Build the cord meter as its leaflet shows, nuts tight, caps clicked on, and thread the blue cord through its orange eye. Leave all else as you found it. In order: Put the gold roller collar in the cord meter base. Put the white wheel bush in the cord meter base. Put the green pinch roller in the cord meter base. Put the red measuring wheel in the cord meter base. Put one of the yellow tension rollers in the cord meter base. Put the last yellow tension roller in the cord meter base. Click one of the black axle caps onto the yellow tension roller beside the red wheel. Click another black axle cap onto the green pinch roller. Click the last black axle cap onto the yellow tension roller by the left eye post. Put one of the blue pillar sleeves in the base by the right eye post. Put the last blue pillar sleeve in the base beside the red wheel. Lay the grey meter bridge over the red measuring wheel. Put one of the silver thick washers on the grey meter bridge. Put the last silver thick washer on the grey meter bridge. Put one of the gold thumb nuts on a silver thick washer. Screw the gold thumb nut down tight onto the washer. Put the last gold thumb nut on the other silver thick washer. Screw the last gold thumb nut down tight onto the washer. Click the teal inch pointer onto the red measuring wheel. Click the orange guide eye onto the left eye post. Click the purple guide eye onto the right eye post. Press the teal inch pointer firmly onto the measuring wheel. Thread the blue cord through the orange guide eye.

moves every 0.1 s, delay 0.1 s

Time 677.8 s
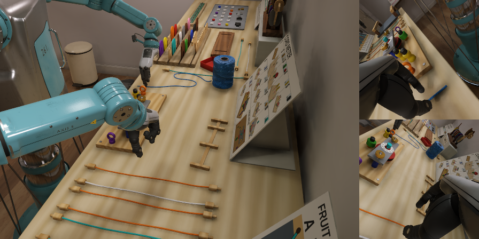C536 R478622391500600500546500589025t515519624i515575625m507543574e411567327 L463654529500600499513501599008t515470624i516437625m506457574e409579577

L500505500t500497499i500504499m501500500
Lt500501501i499498501m500500501
L500501500t500499500i500501500
L500501500t500501501i500498501
L500502500i500499500
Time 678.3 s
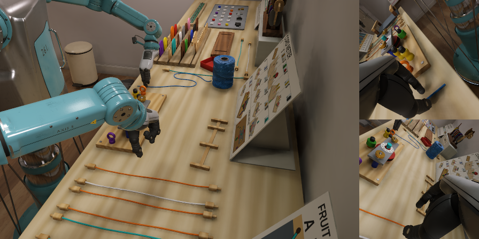C536 R478622391500600500546500589025t515519624i515575625m507543574e411567327 L463655529500600499513501599005t515468624i516439625m506457574e409580577

hold
L500501500
L500501500
L500502500
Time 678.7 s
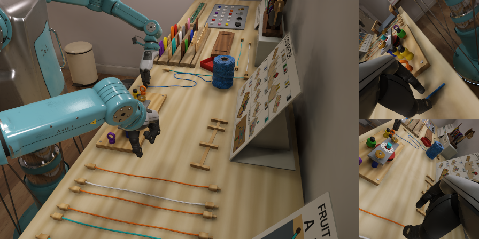C536 R478622391500600500546500589025t515519624i515575625m507543574e411567327 L463656529500600499513501599006t515468625i516438625m506457574e409581577

hold
L500501500
L500501500
L500502499
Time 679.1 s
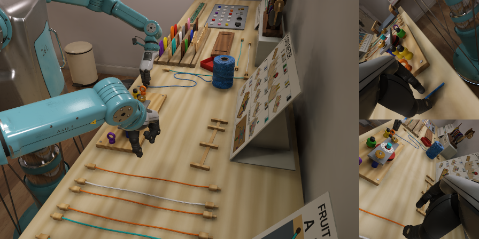C536 R478622391500600500546500589025t515519624i515575625m507543574e411567327 L463656529500600499513501599006t515468625i516438625m506456574e409581576

hold
L500500500
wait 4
Lt499500499
hold
L500501500
L500502500
L500502500
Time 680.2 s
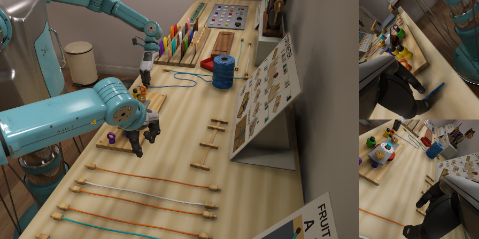C536 R478622391500600500546500589025t515519624i515575625m507543574e411567327 L463657528500600499513501599006t515469624i516439625m506456574e409581576

L500503500i500501500
Lt500497501i500504501
hold
L500502501t500496500i500505500
Lt501494500i501507500
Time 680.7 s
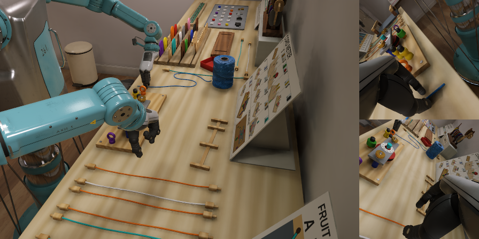C536 R478622391500600500546500589025t515519624i515575625m507543574e411567327 L463657528500600499513501599003t515467625i516442626m506456574e409581576

Li501508499
Lt500495500
Lt500495500
Lt500498500
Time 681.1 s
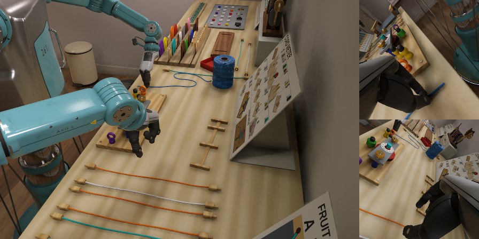C536 R478622391500600500546500589025t515519624i515575625m507543574e411568327 L463657528500600499513501599000t515461625i516448626m506456574e409581576

L499502500t501492497i502509497m500500499
Lt501485494i503517493m500500497
Lt502480492i504521491
Lm500500497
Lt502481492i503520490m500500497
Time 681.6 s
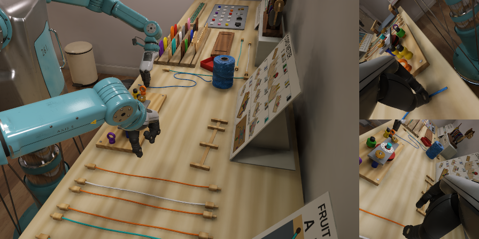C536 R478622391500600500546500589025t515519624i515575625m507543574e411568327 L463657528500600499513501599000t515458624i518452625m506456571e409581576

L500500500t503480492m500500497
Lm500500497
L501499500m500500497
L500497500m500500497
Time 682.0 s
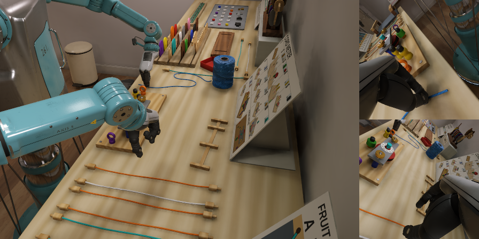C536 R478622391500600500546500589025t515519624i515575625m507543574e411567327 L462657528500600499513501599000t513458624i518453624m506456568e409581576

L500494500m500500497
L500493500
L500493500m500499498
L500495501
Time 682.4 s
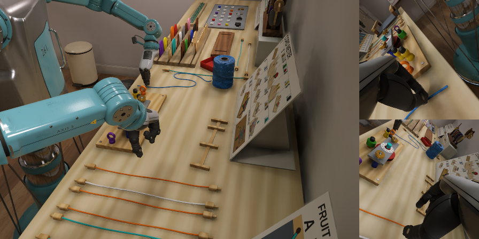C536 R478622391500600500546500589025t515519624i515575625m507543574e411567327 L463655528500600499513501599000t512457624i518453624m506456564e409580577

Lt504489496i501508496m500499500
Lm500500501
Lt505481492i503517492
Lt504481493
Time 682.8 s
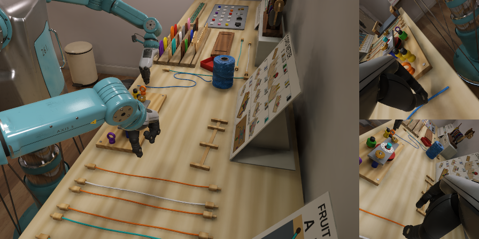C536 R478622391500600500546500589025t515519624i515575625m507543574e411567327 L463653529500600499513501599000t513457624i517452625m506455563e409580577

L500501499500501500500t503487495i502513495m500500502
L500501499500502500500t503496499i500503499m500501506
L500501500500503500500t503509501i499490501m500502508
L500501500501504500500t503502501i499494501m500501508
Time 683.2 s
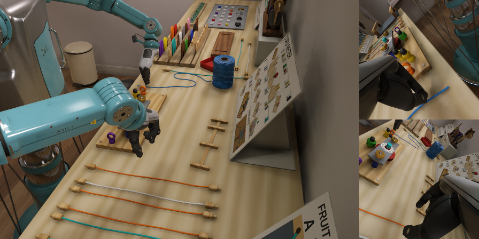C536 R478622391500600500546500589025t515519624i515575625m507543574e411567327 L463654528500600499514501599000t512457624i517451625m506456567e409580577

L499502500501504500500t502505500i498489501
L499502500500504500500t501506500i498488501m500499502
L500501500500503500500i499489501
L500500500500502500500i499492500
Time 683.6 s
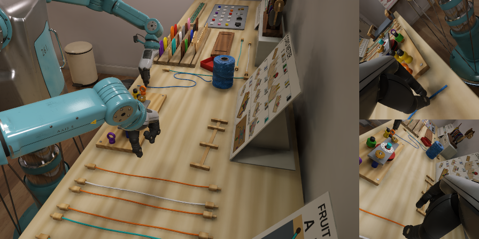C536 R478622391500600500546500589025t515519624i515575625m507543574e411567327 L462654528500600500520500598000t515463624i516444627m506457574e410580576

L500500500i499494499
hold
Li500499498
Li500501499
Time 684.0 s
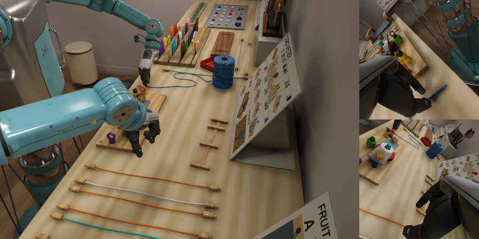C536 R478622391500600500546500589025t515519624i515575625m507543574e411567327 L462654528500600500522500598004t515467624i515439627m506456574e411580576

L500501500
L500502500
L500503500
L500503500
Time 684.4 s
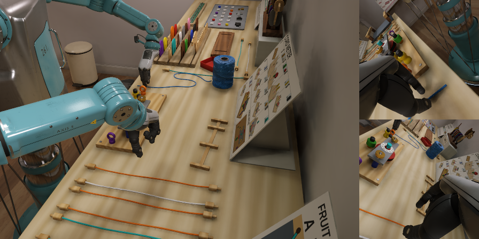C536 R478622391500600500546500589025t515519624i515575625m507543574e411567327 L462655528500600500522500598004t515467624i515440626m506456574e411581576

L500503500
L500503500
hold
L500501500
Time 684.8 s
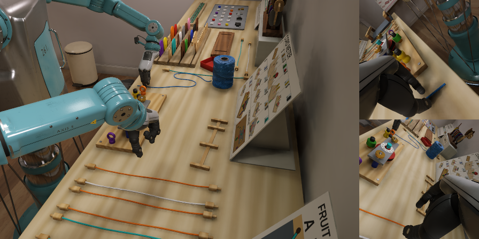C536 R478622391500600500546500589025t515519624i515575625m507543574e411567327 L462656528500600500522500598004t515467624i515440626m506456574e411581575

L500501500
L500502500
hold
L500501500
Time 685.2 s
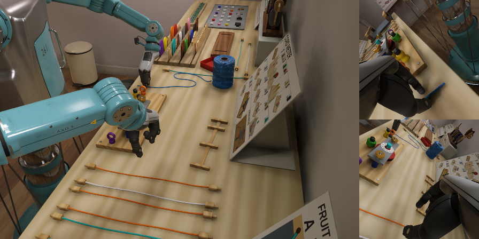C536 R478622391500600500546500589025t515519624i515575625m507543574e411567327 L462657528500600500522500598004t515467624i515440626m506456574e411581575

L499501500
L499502500i500499500
L500502500
L500500500
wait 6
L500501500
L500502500
L500503500
Li499498500
hold
hold
hold
hold
Li499498501
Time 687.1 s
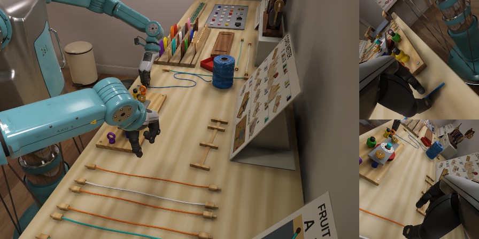C536 R478622391500600500546500589025t515519624i515575625m507543574e411567327 L462657528500600500522500598004t515467624i516440625m506456574e411582575

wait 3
L500500500
hold
L502500500
L504499499
L507499498
L508499498i500501500
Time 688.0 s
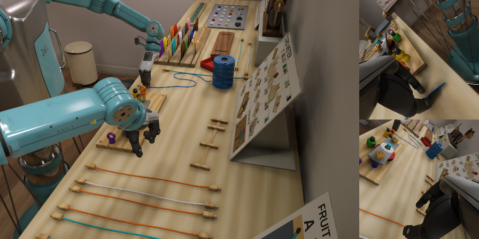C536 R478622391500600500546500589025t515519624i515575625m507543574e411567327 L463656528500600500522500598005t515467624i515438626m506456574e411582575

L507500498
L507500498
L506501499
L504502500
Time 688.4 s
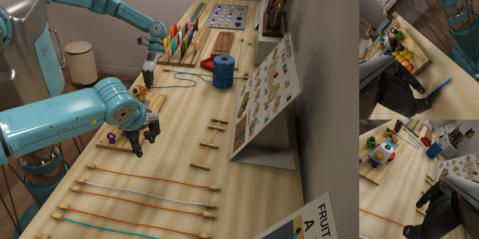C536 R478622391500600500546500589025t515519624i515575625m507543574e411567327 L466656527500600500522500598005t515467624i515439626m506456574e414582573

L501503500
hold
L500503500i500500499
hold
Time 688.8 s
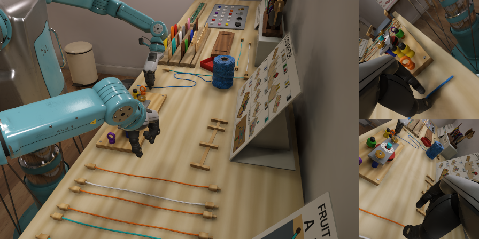C536 R478622391500600500546500589025t515519624i515575625m507543574e411567327 L467657527500600500522500598004t515467624i515439626m506456574e414583572

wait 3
Lt500498500i500501500
L500501500t500494499i501505499m500500497
Lt500492498i501507498
Lt500490497i501508498m500500497
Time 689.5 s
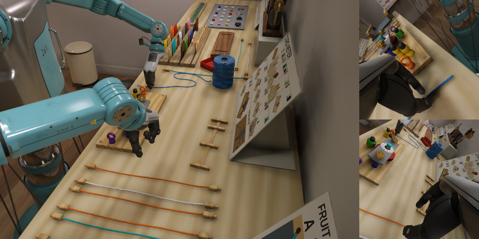C536 R478622391500600500546500589025t515519624i515575625m507543574e411568327 L467657527500600500522500598002t516465624i516441625m506456574e415583572

L499501500t501487495i502511496m500500497
Lt501487495i502512495m500500497
Lm500500497
Lm500500497
